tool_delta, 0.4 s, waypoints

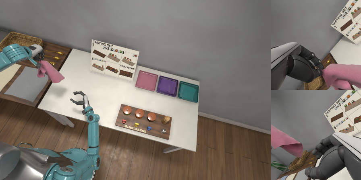R -352 1028 452, -96 3 28, 28 -1 96, 37, tips 15 21 124, 21 73 125, 4 72 125. L -492 745 562, -25 96 10, -17 6 -98, 0, tips 15 -44 123, 26 -52 125, 3 -53 124. Base. Camera 2051, 9 89 46, 100 -10 0

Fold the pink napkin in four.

R497500503496503501501t500500500i500500500m500500500 L498499493498500490500t504480490i494514493m501505497
